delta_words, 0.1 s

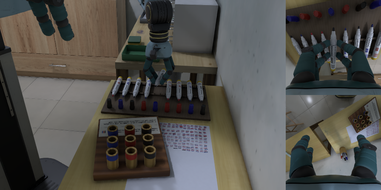R -151 103 293, 0 100 0, 55 0 84, 112, tips 19 -66 131, 19 66 131, -19 66 131, -19 -66 131. L 56 410 799, 3 100 -4, -96 4 27, 11, tips 19 13 131, 19 -14 130, -19 -14 131, -19 13 131. Base. Camera 1241, 0 51 86, 100 0 0

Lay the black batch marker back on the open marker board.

R right 0 L left 2 down 32 away 14 tipaway 3 ccw 8 tipleft 2 close 11t500491497i500515494m500515493r500485494 B500500500
